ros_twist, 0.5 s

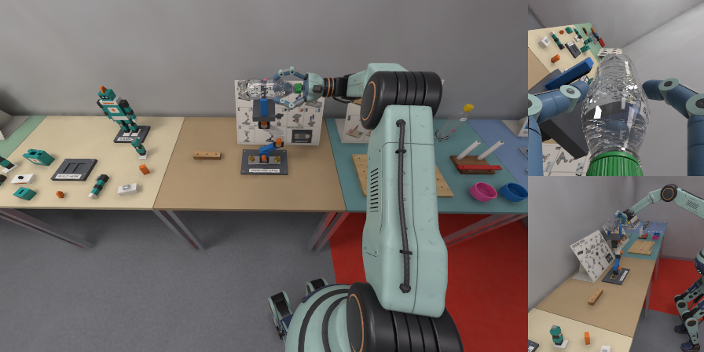R 631 -47 387, 31 95 -3, 82 -26 50, 58, tips 0 -37 146, 33 18 146, -31 18 146. Base. Camera 43 188 780, 55 -18 -82, -30 -95 0

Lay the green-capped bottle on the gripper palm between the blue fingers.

twist: {linear: {x: -0.001, y: 0.000, z: -0.023}, angular: {x: 0.00, y: 0.00, z: 0.00}}
gripper: {position: 0.043}
thumb: {thumb_x: 0.000, thumb_y: 0.000, thumb_z: 0.000}
index: {index_x: 0.000, index_y: 0.000, index_z: 0.000}
middle: {middle_x: 0.000, middle_y: 0.000, middle_z: 0.000}
cmd_vel: {linear: {x: 0.000, y: 0.000}, angular: {z: 0.000}}
